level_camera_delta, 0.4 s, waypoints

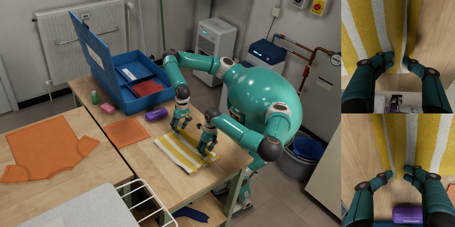R 96 1094 1185, 0 100 0, -81 0 -59, 24, tips 0 -21 146, 12 20 147, -12 19 147. L 223 1097 1026, 1 100 0, 81 0 59, 18, tips 0 18 145, 12 -17 147, -12 -17 146. Base. Camera 1925, 3 64 77, 100 -4 0

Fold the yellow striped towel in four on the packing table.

R508499506500500500514t500493500i500508500m500508500 L507499505500500500520t500510500i500491500m500490500 B500500500
